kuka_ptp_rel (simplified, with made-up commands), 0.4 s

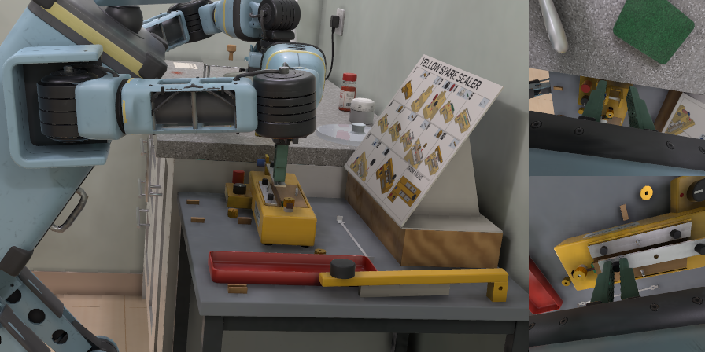R joints 128 16 -88 104 -84 93 -92, 447 -13 113, 1 0 -100, 1 100 0, 10. L joints 144 55 -94 114 -72 98 -30, 452 259 186, 0 0 -100, 100 -1 0, 30. Torso joints 334. Base. Camera 217 -1636 536, 12 96 -25, 99 -10 9

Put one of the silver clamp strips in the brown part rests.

R: PTP_REL {A1 -1.79, A2 -7.01, A3 -2.17, A4 11.29, A5 -2.43, A6 -3.63, A7 18.00}
R: GRIP(0.0)
L: PTP_REL {A1 -0.15, A2 -0.12, A3 -0.09, A4 -0.08, A5 -0.10, A6 -0.11, A7 0.00}
SET_torso({t1 0.9})
